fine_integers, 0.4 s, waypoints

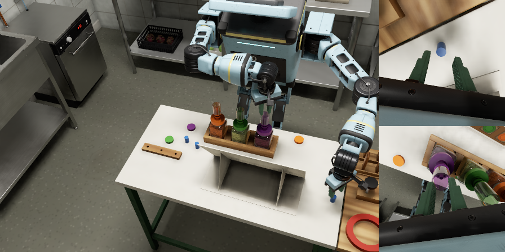R 401 111 248, 0 0 -100, 60 -80 0, 23. L 595 453 76, 0 1 -100, 80 -60 -1, 39. Base. Camera 1487 336 1410, -59 -32 -74, -37 92 -11
40099,11052,24753,-29829,-9855,31,2348,59477,45256,7581,-28080,-13938,-29,3948,0,0,0

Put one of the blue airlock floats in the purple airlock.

40047,10955,25052,-29829,-9853,15,2347,59331,45132,6085,-28090,-14097,30,3948,2,-2,0
